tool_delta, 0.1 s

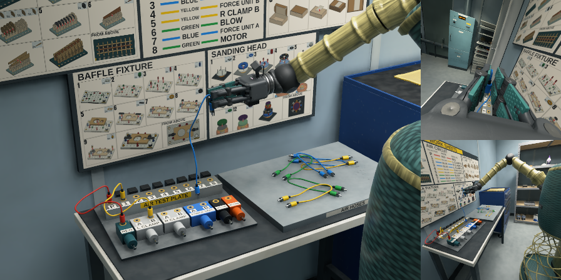R 4 588 1611, -91 9 -41, -41 0 91, 13. Base. Camera 931, -1 41 91, 100 2 0

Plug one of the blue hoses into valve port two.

R472503515500500500487 B500500500
